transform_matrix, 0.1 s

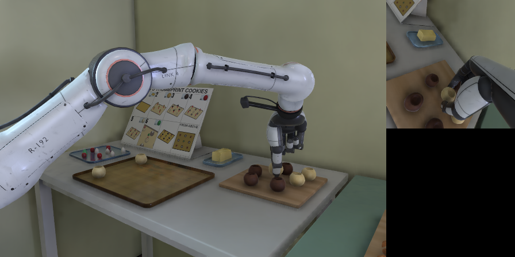R 778 -270 55, 0 0 -100, 92 38 0, 20, tips 21 37 176, 22 95 178, 9 62 98, -14 57 88, -30 57 79. Base. Camera -85 -568 343, 81 56 -19, 57 -82 -1
matrix: -0.382 0.924 0.003 0.778 0.924 0.382 0.001 -0.270 -0.001 0.003 -1.000 0.055; gripper: 0.020; thumb: 0.021 0.037 0.176; index: 0.022 0.095 0.178; middle: 0.009 0.062 0.098; ring: -0.014 0.057 0.088; little: -0.030 0.057 0.079
base: 0.000 0.000 0.000

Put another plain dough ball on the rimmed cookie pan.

matrix: -0.382 0.924 0.002 0.766 0.924 0.382 0.001 -0.243 0.000 0.002 -1.000 0.082; gripper: 0.005; thumb: 0.022 0.048 0.174; index: 0.023 0.084 0.176; middle: 0.009 0.062 0.094; ring: -0.014 0.058 0.084; little: -0.030 0.058 0.076
